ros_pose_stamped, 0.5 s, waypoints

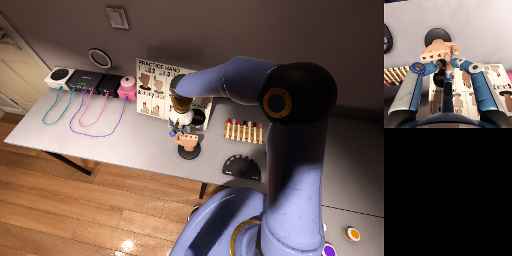R 283 428 199, -3 6 -100, 25 97 5, 9, tips 0 -12 146, 11 6 146, -11 6 145. Base. Head 33 59. Camera -3 188 825, 43 28 -86, 54 -84 0
pose: {position: {x: 0.2827, y: 0.4277, z: 0.1989}, orientation: {x: -0.127, y: -0.991, z: -0.028, w: 0.018}}
gripper: {position: 0.0088}
thumb: {thumb_x: 0.0000, thumb_y: -0.0124, thumb_z: 0.1459}
index: {index_x: 0.0108, index_y: 0.0063, index_z: 0.1462}
middle: {middle_x: -0.0108, middle_y: 0.0061, middle_z: 0.1455}
base: {forward: 0.0000, left: 0.0000, turn_left: 0.000}
head: {pan: 0.576, tilt: 1.032}

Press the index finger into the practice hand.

pose: {position: {x: 0.2827, y: 0.4279, z: 0.1930}, orientation: {x: -0.127, y: -0.991, z: -0.028, w: 0.018}}
gripper: {position: 0.0000}
thumb: {thumb_x: 0.0010, thumb_y: 0.0027, thumb_z: 0.1379}
index: {index_x: -0.0111, index_y: -0.0077, index_z: 0.1303}
middle: {middle_x: 0.0082, middle_y: -0.0029, middle_z: 0.1345}
base: {forward: 0.0000, left: -0.0001, turn_left: 0.000}
